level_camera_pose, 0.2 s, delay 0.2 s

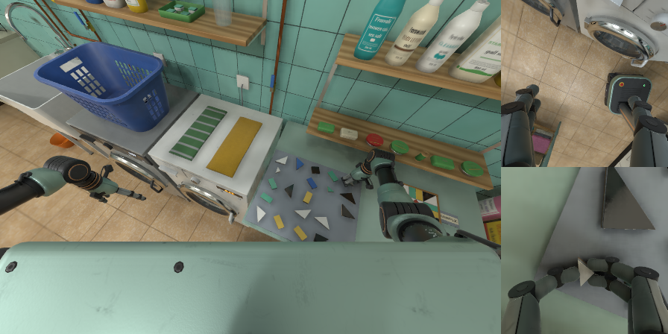R 516 794 359, 0 100 0, -99 0 -13, 9, tips 0 -14 129, 12 12 130, -12 11 130. L -510 644 227, 0 100 0, 100 0 0, 126, tips 0 75 145, 12 -74 147, -12 -74 147. Base. Camera 801, 0 87 50, 100 0 0
R629698340500600500401500487009t500500500i500500500m500500500 L372661307500600500600500500126t500500500i500500500m500500500 B500500500

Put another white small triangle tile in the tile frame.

R629698340500600500401500487006t500502499i500499499m500500499
